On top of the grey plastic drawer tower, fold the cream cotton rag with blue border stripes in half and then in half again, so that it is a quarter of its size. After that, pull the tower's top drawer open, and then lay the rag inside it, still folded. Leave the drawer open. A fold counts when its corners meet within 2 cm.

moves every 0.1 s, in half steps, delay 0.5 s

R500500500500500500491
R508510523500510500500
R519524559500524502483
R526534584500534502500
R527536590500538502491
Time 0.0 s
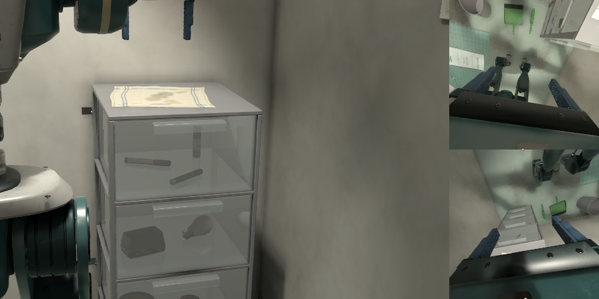C517 R471538540500600499405500469110e533491499 L397529545500600500595500531110e326472518

R527536590502538501500
R527534588502538501491
R527536588502538501500
R529536590502538501491
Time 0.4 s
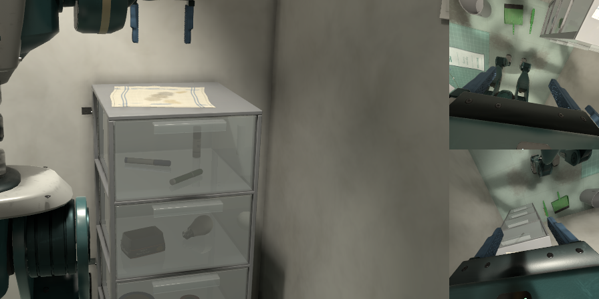C517 R473541548499600499402499481092e533492501 L397529545501600500595499531110e326472518

R529536590500538502500
R528536592500538502490
R527536590502536501500
R527536590502538500491
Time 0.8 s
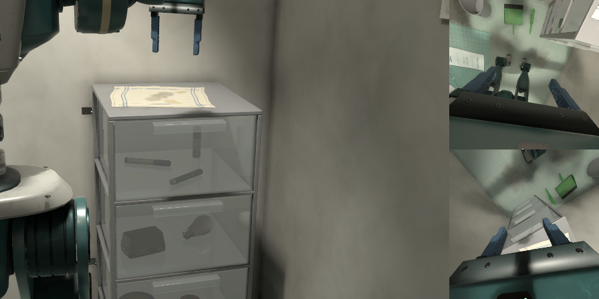C517 R479549567498600500400498509075e531500511 L397529545501600500595499531110e326472518

R527536588502538500500
R527536588502538501491
R527536590502538501500
R527540588502536501500
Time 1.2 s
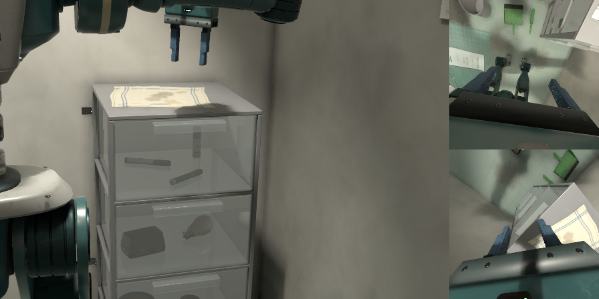C517 R484557586496600501407496536056e527514522 L397529545500600500595499531110e326472518

R519550565502528500500
R511566536502516500500
R504554516
R503526505
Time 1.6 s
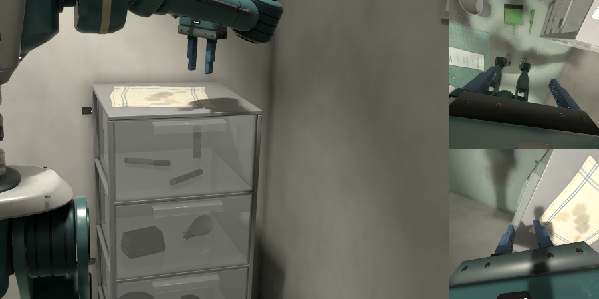C517 R490565605496600502420496560039e518524533 L397529545500600500595499531110e326472518

R500504502
hold
hold
hold
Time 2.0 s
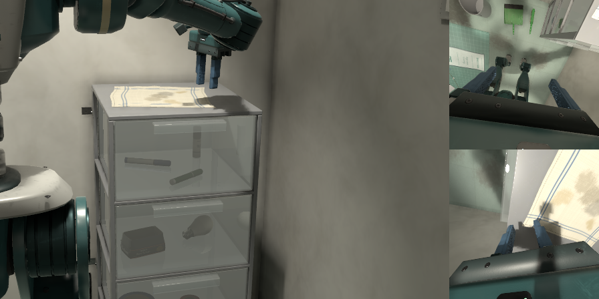C517 R494577617496600503432495573039e509529541 L397529545500600500595499531110e326472518

R513520509
R525540516
R523546517
R516538513
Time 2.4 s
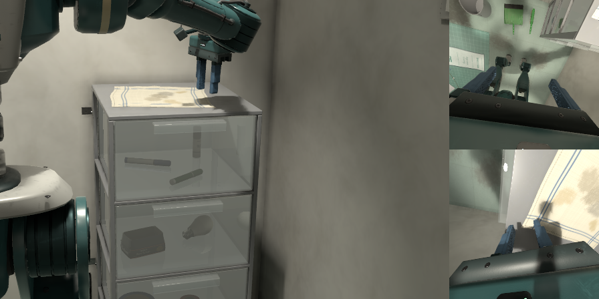C517 R494578617496600504431495573039e508530541 L397529545501600500595499531110e326472518

R507530504
R502522501
R500514500
hold
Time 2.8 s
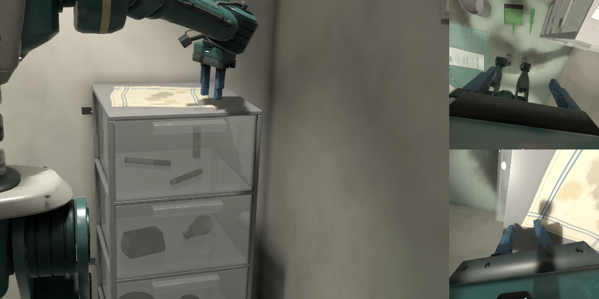C517 R497583619496600504431495573039e507531542 L397529545500600500595500531110e326472518

hold
R499506502
R495506505500498500489
R492508510
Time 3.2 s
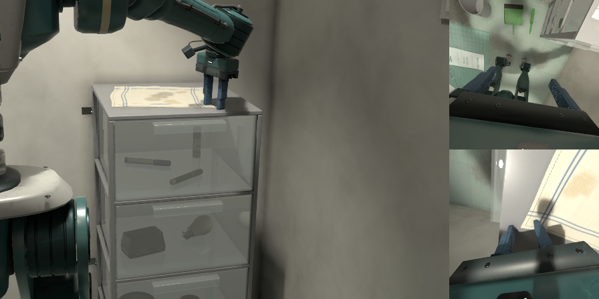C517 R498589620496600504431495573039e505532543 L397529545501600500595499531110e326472518

R489506513500500502483
R487506514
R488506511502498501490
R488506509
R491506506500500500497
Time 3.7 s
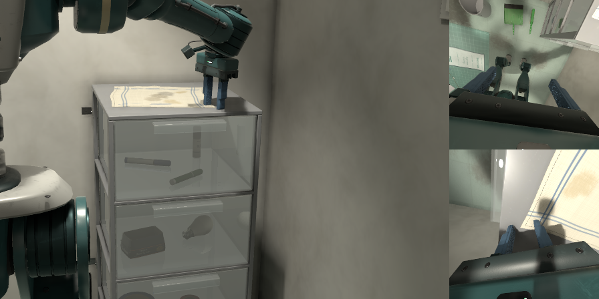C517 R498589621497600503431496572036e504532544 L397529545501600500595499531110e326472518

hold
R498506500498500500504
hold
R498506500500500500495
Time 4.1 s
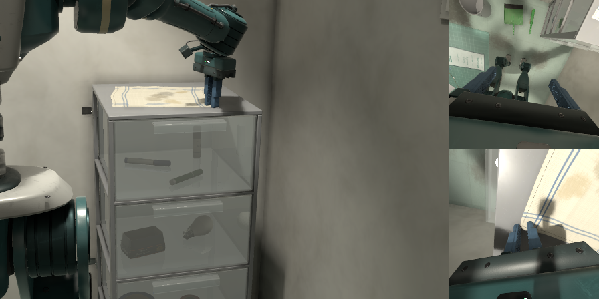C517 R496589623497600504431495572011e502532546 L397529545501600500595499531110e326472518

R500506500500500500495
R500506500500500500495
hold
hold
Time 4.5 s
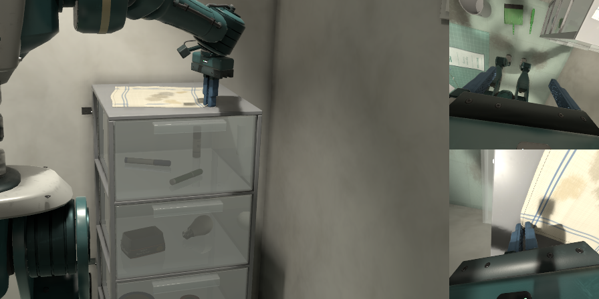C517 R496589624497600504431495572010e501532546 L397529545501600500595499531110e326472518

R501506498498500500500
hold
hold
hold
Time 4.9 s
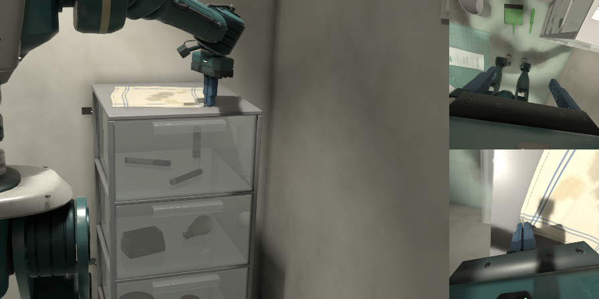C517 R495589624497600505431494572002e501532546 L397529545501600500595499531110e326472518

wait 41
R504500499
R513488501
R526482504501496498500
R539486507503490495500
R548494509504486493500
R551498512506486492500
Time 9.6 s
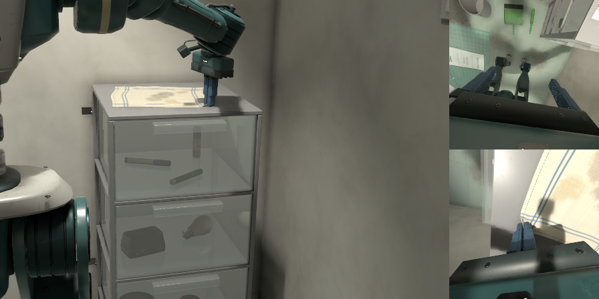C517 R495589624496600504431494572002e501532546 L397529545501600500595499531110e326472518

R552498511506486492500
R552498509504484493500
R539498507504488493500
R517500504
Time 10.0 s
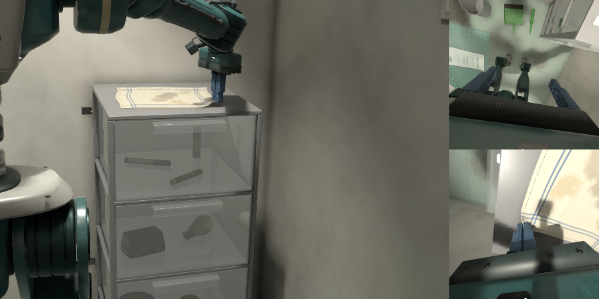C517 R502586625498600505427495569002e502530547 L397529545500600500595499531110e326472518

hold
hold
hold
hold
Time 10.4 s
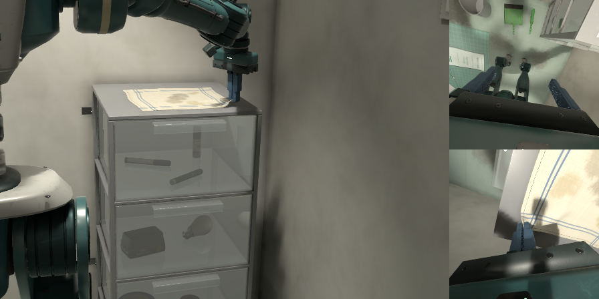C517 R513586627503600509420497560002e502528548 L397529545500600500595499531110e326472518

hold
R492488500497514503500
R485476500493530504500
R481470499493536504500
R483468496493538506500
R480468493493538506500
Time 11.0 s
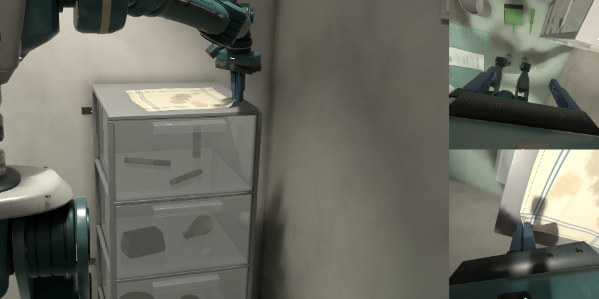C517 R514586628504599510420497559002e502527548 L397529545500600500595500531110e326472518

R477468491495538503500
R473466490497538503500
R469464485497536503500
R462462481496536501500
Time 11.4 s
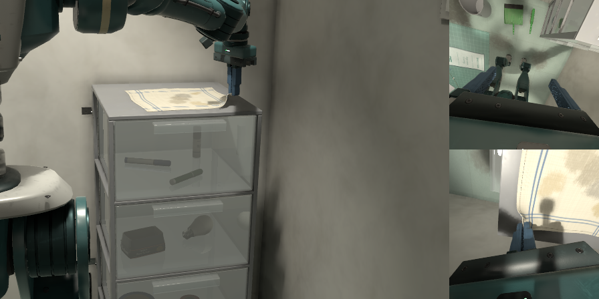C517 R511581627503600505434498575002e500525550 L397529545500600500595500531110e326472518

R453462477498534500500
R442466474499526502500e513514486
R435474473498514500500
R431484474500496498500
